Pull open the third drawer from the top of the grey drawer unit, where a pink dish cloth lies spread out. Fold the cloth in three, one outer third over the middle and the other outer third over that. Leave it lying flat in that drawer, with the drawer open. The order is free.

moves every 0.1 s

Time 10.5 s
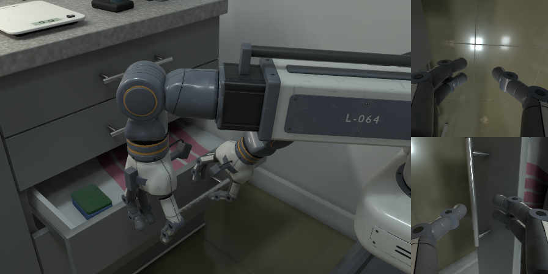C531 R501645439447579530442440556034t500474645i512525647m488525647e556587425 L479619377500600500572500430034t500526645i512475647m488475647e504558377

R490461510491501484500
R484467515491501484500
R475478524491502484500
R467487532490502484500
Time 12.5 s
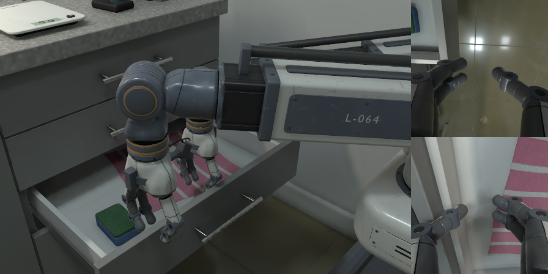C531 R498646442499600501428499570033t500475645i512525647m488525647e524581441 L479619377500600500572500430034t500526645i512475647m488475647e504558377

R534500467500500499500t500495501
R534500467500500499500
R530500471t500496501
R526499475
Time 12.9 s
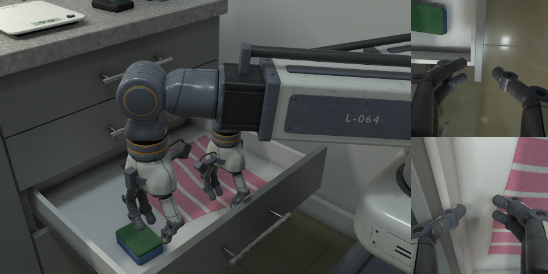C531 R512647429500600500428500570036t500472646i512525647m488525647e537581430 L479619377500600500572500430034t500526645i512475647m488475647e504558377

R520499480500500500500
R517499483
R513499487t500499500
R511499489t500499500
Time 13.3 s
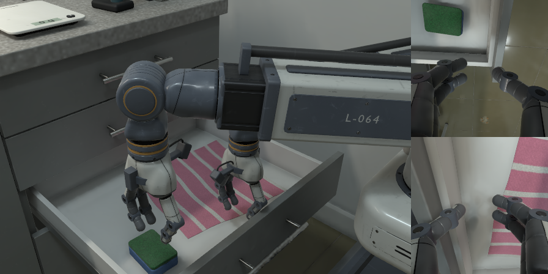C531 R519646421500600500428500570036t500472646i512525647m488525647e544581425 L479619377500600500572500430034t500526645i512475647m488475647e504558377

R506499494
Rt500499500
R501499500 L501499500
Rt500500501
Rt500504500i500497500m500497500 L501499501t500497500i500503500m500503500
R502500503t500505498i500497499m500497499 L503500505500501500500t500495499i500504499m500504499
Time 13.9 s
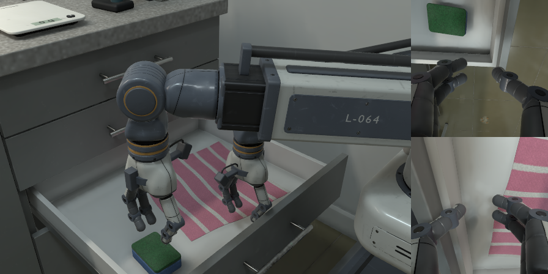C531 R521646420500600500428500570035t500473646i512525647m488525647e545581424 L479619377500600500572500430033t500525645i512476647m488476647e504558377

R504500506500501500500t500511496i500492498m500492498 L505502511501502500500t500498500i500502500m500502500
R507500512499502500500t500516495i500488497m500488497 L508506521501503500500t500494499i500505499m500505499
R510501517500502501500t500499501i500500501m500500501 L512510531500504500500t500501501i500500501m500500501
R513503523500503501500 L515512538500505500500
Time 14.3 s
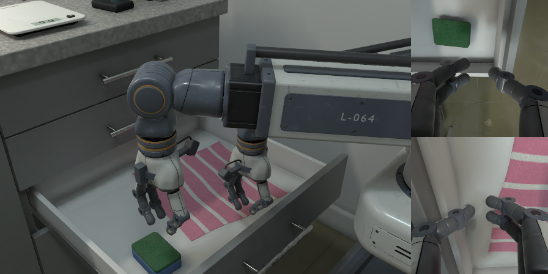C531 R523647425500600500430500571013t500486643i512516645m488516645e548581428 L482622386500600500569500427024t500520645i512480646m488480646e508561384

R516504527500504500500 L517514542500506500500
R518504530500505500500 L517515544500507500500t500501500i500499500m500499500
R518503531500505500500 L517515544501507500500
R518504532500504500500 L516518542501506500500
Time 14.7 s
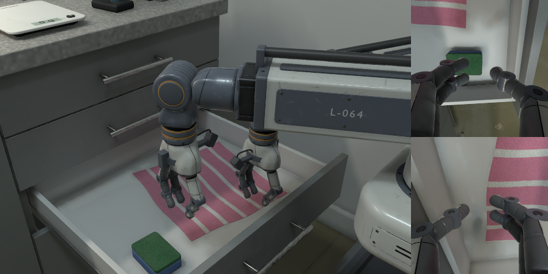C531 R530649437500600499435500576027t500477645i512521647m488521647e555583438 L489629404500600500561500421028t500523646i512478647m488478647e514566398

R518504532501504500500 L515522539501504500500
R518504530501504500500 L513529535501503500500
R516503528500504500500 L512534530
R514503525500504500500 L510534524
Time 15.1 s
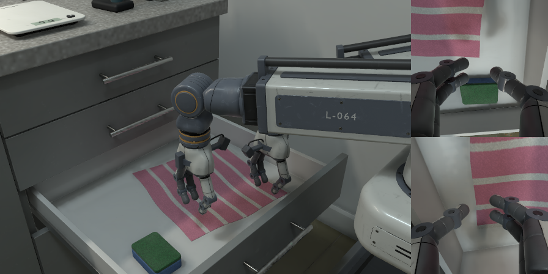C531 R538651451499600499440500580027t500477645i512521647m488521647e563584448 L495642420500600500557500418028t500523645i512478647m488478647e518576410

R512502520501503499500 L508530520
R508501513501502499500 L505521514
R505500508500501500500 L504512508
L502505503
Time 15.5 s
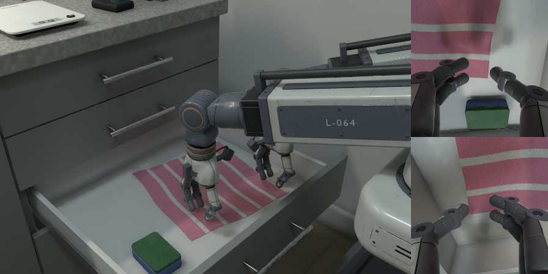C531 R541652457500600500442500582027t500477645i512522647m488521647e566585453 L498652426500600500557500418028t500523645i512478647m488478647e519584415

hold
hold
hold
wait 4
R499501499500501500500 L500501501
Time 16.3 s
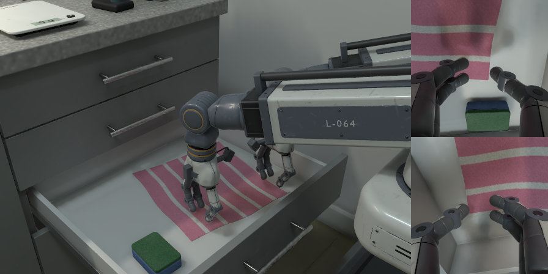C531 R542652457500600500442500582027t500477645i512522647m488521647e566585453 L498652427500600501557500418028t500523645i512478647m488478647e519584415

R498505499 L500504502499501501500
R498510498501502500500 L499508502
R498514498 L499513503500502500500
R498514499500501500500 L499514502500502500500
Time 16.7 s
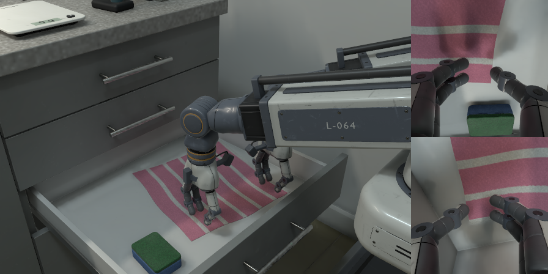C531 R541657456500600501444500583027t500477645i512522647m488521647e565588453 L497656427500600500556500417028t500523645i512478647m488478647e519588416

R499511500 L500511501
R500507500 L501507500
R501504500 L501503500
R501502500 L500501500
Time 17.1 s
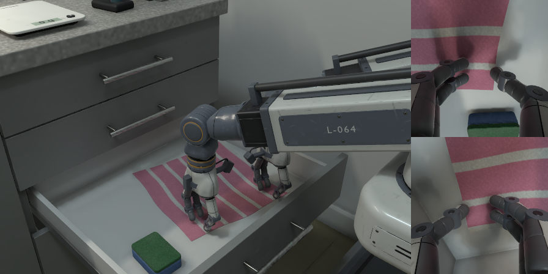C531 R540661456500600500445500583027t500477645i512522647m488521647e564592453 L497660428500600500555500417028t500523645i512478647m488478647e519591417

R501501500 L500501500
R500501500 L500501500
R500501500 L500501500
R500501500 L501502500
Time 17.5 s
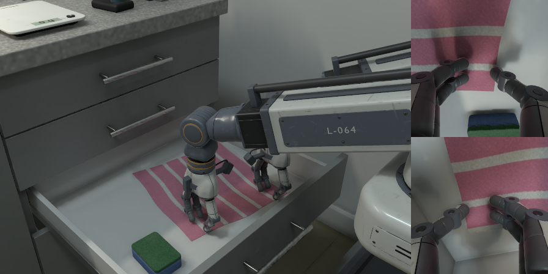C531 R540662456500600500445500583027t500477645i512521647m488521647e564592453 L497661428500600500555500417028t500523645i512478647m488478647e519591417

R500502499 L501502500
Ri500501500m500501500
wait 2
L500500500
Ri500502501m500501501 L500501500
Rt500499501 L500502500
hold
Rt500498501m500502501
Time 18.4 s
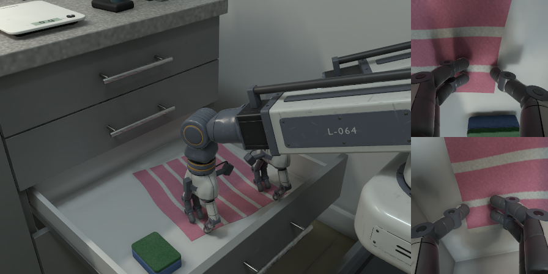C531 R540662456500600500445500583027t500478646i512522646m488522647e564593453 L497662428500600500555500417028t500523645i512478646m488478647e519592417

hold
L500501500
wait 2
Rt500505500i500496500m500496500 Lt500496500i500505500m500505500
Rm500495500 L501502500
Ri500496500 Lt500496500m500505500
Rt500506500i500496500m500495500 L501501500t500496500i500504500m500505500
